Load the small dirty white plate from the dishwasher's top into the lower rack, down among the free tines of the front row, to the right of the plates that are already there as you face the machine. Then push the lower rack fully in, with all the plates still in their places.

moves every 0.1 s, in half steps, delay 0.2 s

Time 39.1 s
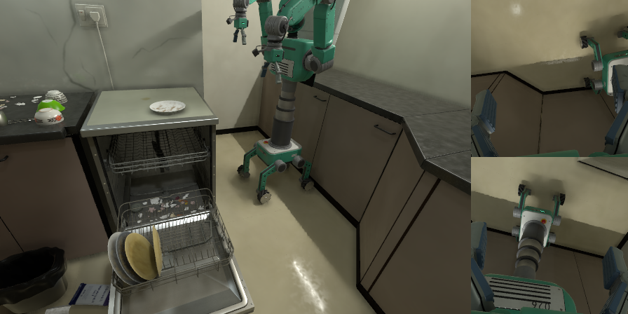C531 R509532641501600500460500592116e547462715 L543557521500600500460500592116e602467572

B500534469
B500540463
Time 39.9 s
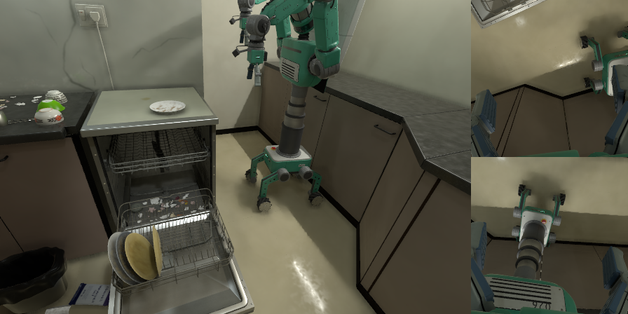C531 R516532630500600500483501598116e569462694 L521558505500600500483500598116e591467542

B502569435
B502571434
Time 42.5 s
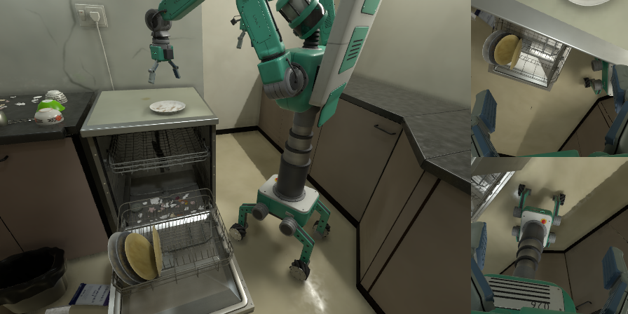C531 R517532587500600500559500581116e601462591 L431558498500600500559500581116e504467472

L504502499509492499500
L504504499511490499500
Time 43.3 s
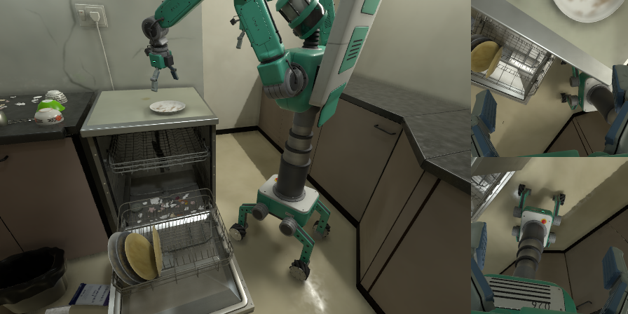C531 R517532587500600500559500581116e601462591 L431562497501598521542481588116e501468462

L507514498527476496500
L507516498527476496500
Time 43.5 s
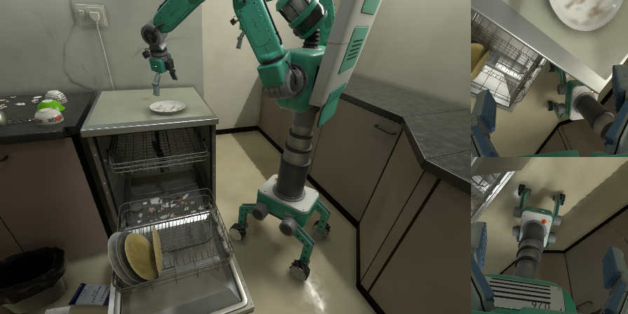C531 R517532587500600500559500581116e601462591 L431564497500595531534470589116e500469456

L504516499526476498460
L505518497526476498460
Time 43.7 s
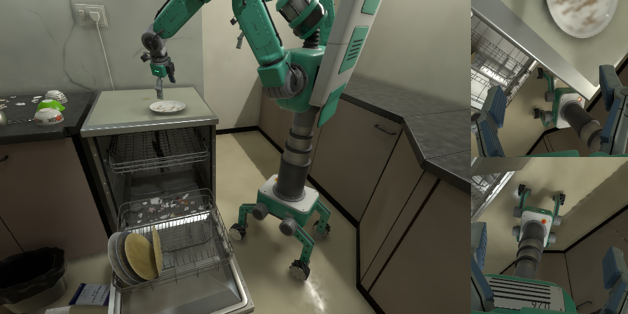C531 R517532587500600500559500581116e601462591 L432566496499591541525461589086e500470450

L507518498527476496460e490528442
L507520498527476496460e491522463
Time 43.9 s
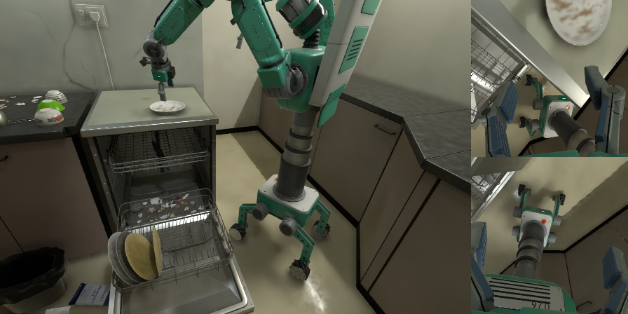C531 R517532587500600500559500581116e601462591 L432569496495587549516452586076e499472443

L506522496527476496500e490514480
L506522496527476496461e489516482
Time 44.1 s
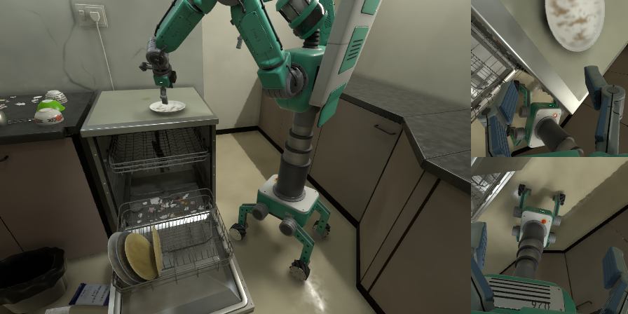C531 R517532587500600500559500581116e601462591 L432571496492581558507443582070e498475436

L505524497526476498500e485522476
L504530499526476498500e479532468
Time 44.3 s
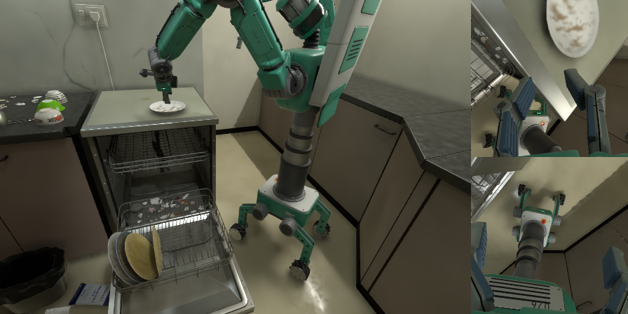C531 R517532587500600500559500581116e601462591 L432574495488575565499435576029e498476434

L501538509527476496500e469552448
R504498501 L494548523524478497500e460576436
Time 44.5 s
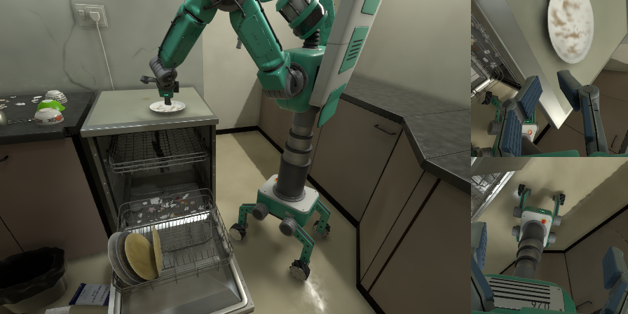C531 R517532587500600500559500581116e601462591 L433577495482569570492428569022e497478432

L489552541517484499500e448580460
L485552552509492499500e442578479
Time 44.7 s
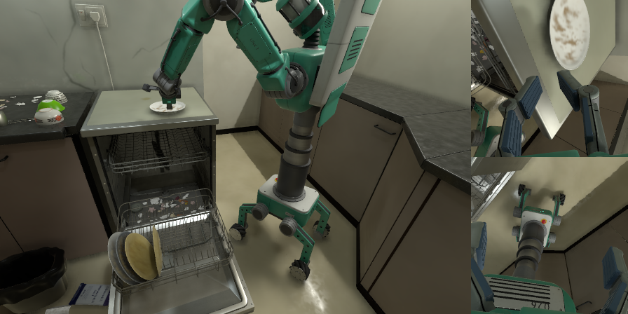C531 R517532587500600500559500581116e601462591 L432582497477562575485422560022e494483426

L484540554e447572487
L488530544502498501500e460560493
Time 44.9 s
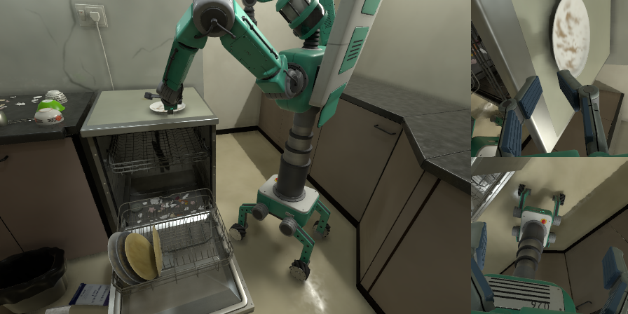C531 R517532587500600500559500581116e601462591 L431589501474558577481419555022e488492421

L493518529e473542498
L496508518
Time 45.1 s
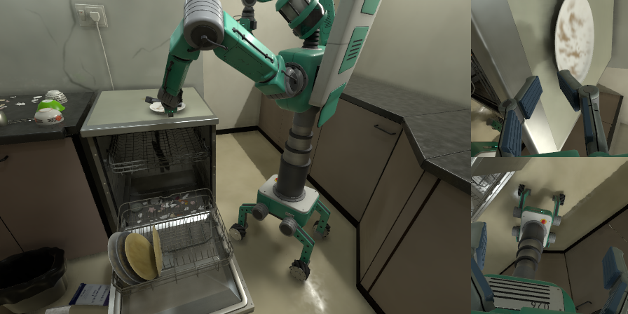C531 R516532587500600500559500581116e601462591 L429594507473558577481418554022e483500419

hold
hold
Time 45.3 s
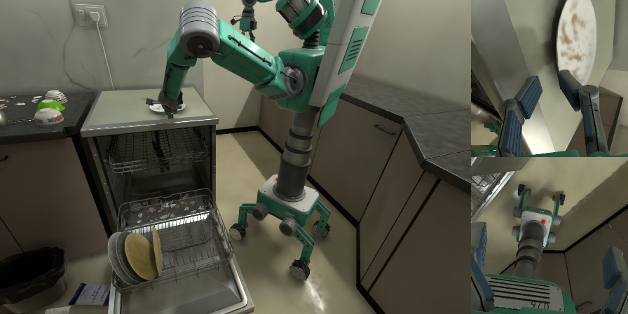C531 R517532587500600500559500581116e601462591 L428596510473557577480418554022e480505419

L504496501
hold
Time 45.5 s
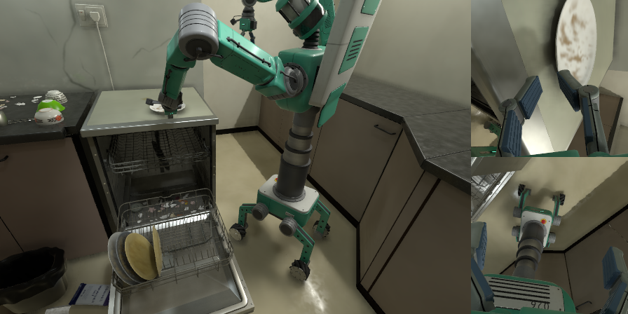C531 R517532587500600500559500581116e601462591 L427596510473557577480418554022e479506419

hold
L503500505
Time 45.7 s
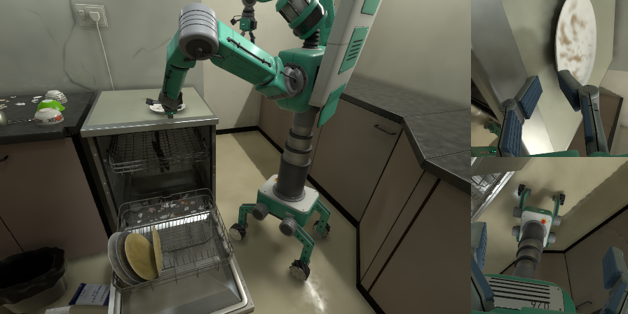C531 R517532587500600500559500581116e601462591 L427596510473557577481418554022e479506419

L501504511
L498510520
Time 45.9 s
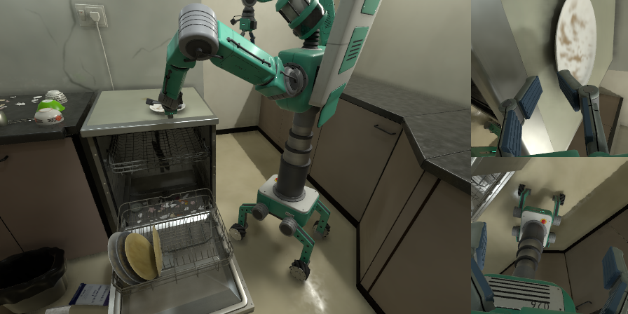C531 R517532587500600500559500581116e601462591 L427596510473557577481418554022e479507418

L496514530499500502500
L494512536
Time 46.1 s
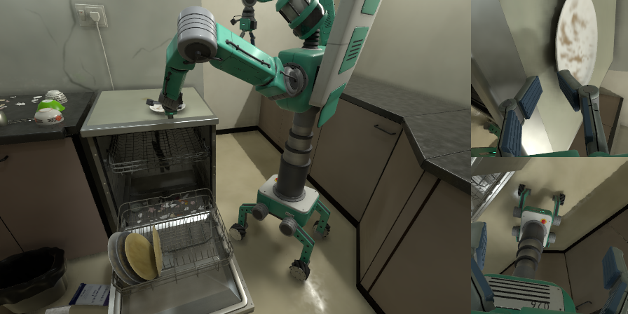C531 R517532587500600500559500581116e601462591 L427597512473557577481418554022e478508418

L491504535
L491500533
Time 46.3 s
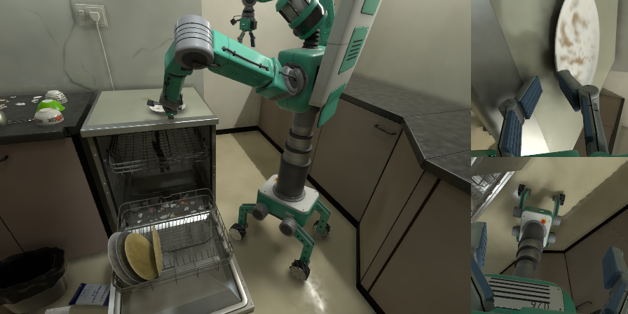C531 R517532587500600500559500581116e601462591 L426599516473557577481418554022e476513418

L494498530
L494498523
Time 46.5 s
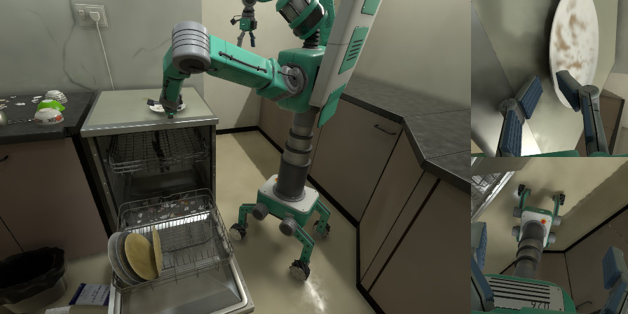C531 R517532587500600500559500581116e601462591 L425600519472557577481418554021e474516419

L497498516
hold
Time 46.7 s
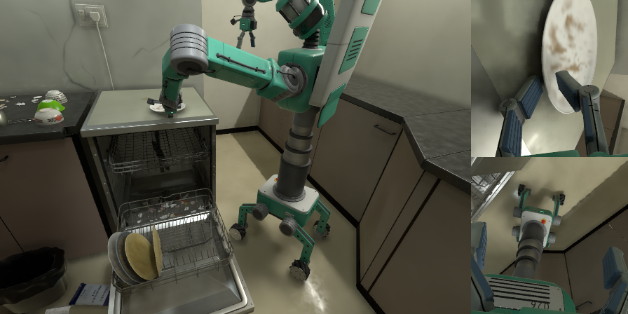C531 R517532587500600500559500581116e601462591 L424600522472557577481418554021e472518421

hold
hold
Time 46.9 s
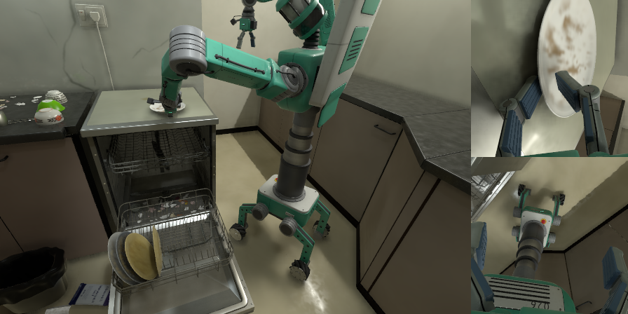C531 R517532587500600500559500581116e601462591 L424600524473557577481418554021e471518422

L502498501500500500478
hold
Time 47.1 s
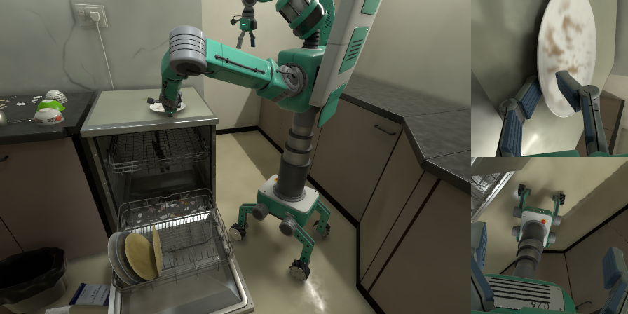C531 R517532587500600500559500581116e601462591 L424600524472557577481418554021e471519422

hold
hold
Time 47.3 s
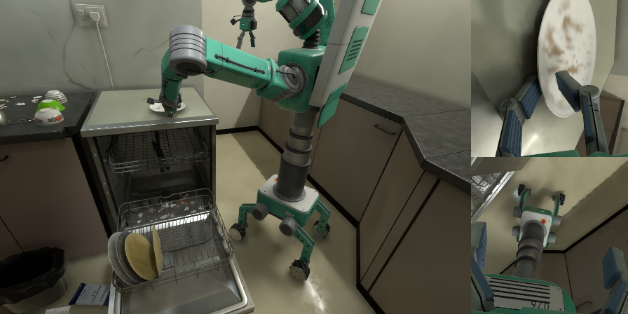C531 R517532587500600500559500581116e601462591 L424600524473557577481418554021e471518422

hold
L504494501
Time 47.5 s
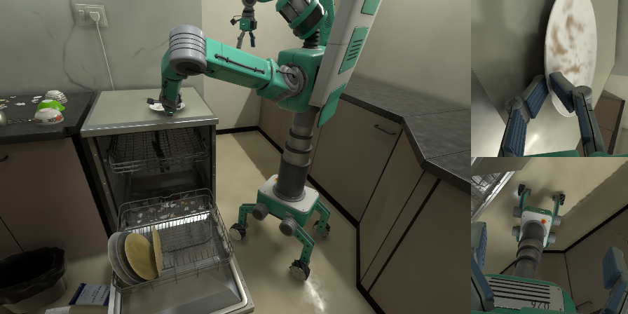C531 R517532587500600500559500581116e601462591 L423600524473557577481418554004e471518422

hold
hold
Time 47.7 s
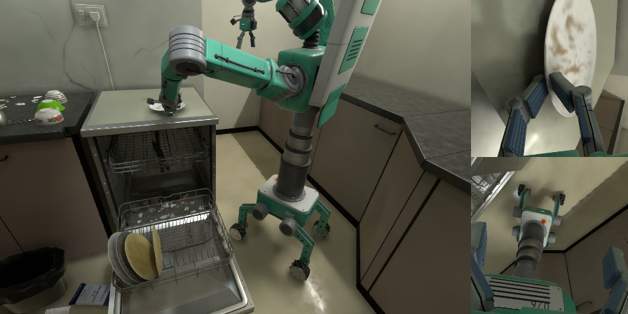C531 R517532587500600500559500581116e601462591 L423600524473557577481418554004e471518422

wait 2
L506494502
L508492502
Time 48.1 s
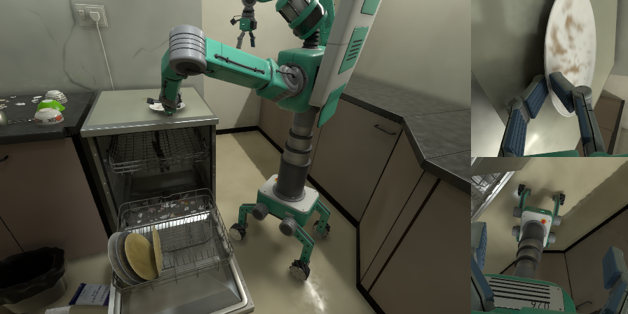C531 R517532587500600500559500581116e601462591 L423600524473557577481418554004e471518422

hold
hold
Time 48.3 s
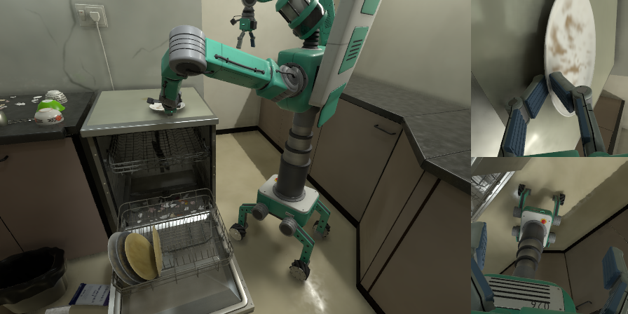C531 R517532587500600500559500581116e601462591 L424600524472557577481418554004e471518422

hold
L506488502498502499500
L506474502496502499500
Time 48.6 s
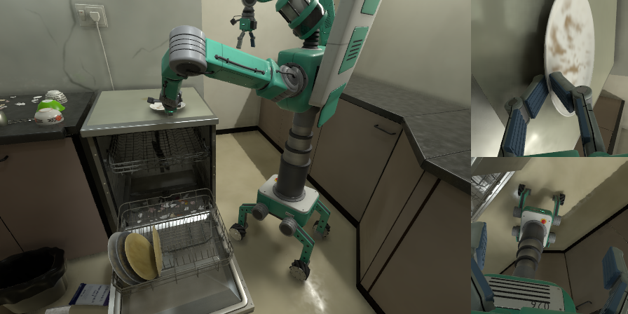C531 R517532587500600500559500581116e601462591 L424599524472557577481418554004e471518421

L506452500492500498500
L506436496489500496500
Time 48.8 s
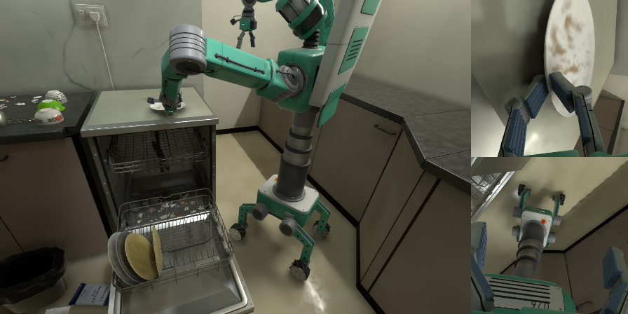C531 R517532587500600500559500581116e601462591 L424599524473558577481418555004e471516423

L509420486484500497500
L512412477480502496500
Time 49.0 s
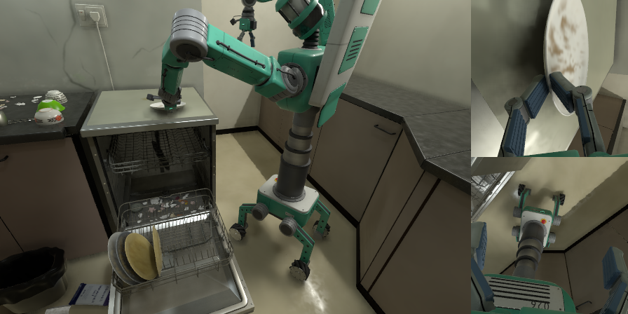C531 R516532587500600500559500581116e601462591 L424595524474560576480420557004e473506429

L516406463477502493500
L517406455473502491500
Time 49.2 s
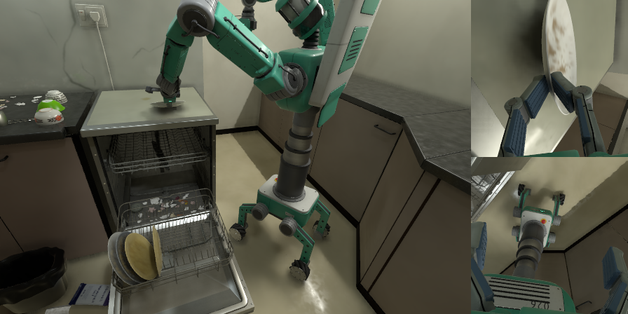C531 R517532587500600500559500581116e601462591 L425587522475565572479424561005e479490441

L522412446469504492500
L526420439467508491500
